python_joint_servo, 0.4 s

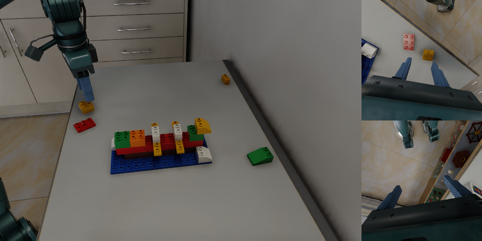R joints 114 17 -68 94 -63 115 -92, 351 -34 286, 0 0 -100, 0 100 0, 110. L joints 64 118 -60 127 103 -88 90, 235 469 81, 0 1 -100, -98 20 0, 51. Torso joints 256. Base. Camera 799 272 463, -54 52 -66, 68 73 2
right.servo_j([1.986, 0.294, -1.186, 1.640, -1.092, 2.008, -1.606])
right.gripper.move(0.110)
left.servo_j([1.113, 2.057, -1.047, 2.217, 1.798, -1.536, 1.578])
left.gripper.move(0.051)
torso.move(0.256)
base.move(0.000, 0.000, 0.000)

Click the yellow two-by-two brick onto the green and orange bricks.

right.servo_j([1.986, 0.294, -1.186, 1.641, -1.093, 2.008, -1.606])
left.servo_j([1.119, 2.144, -1.117, 2.285, 1.793, -1.464, 1.615])
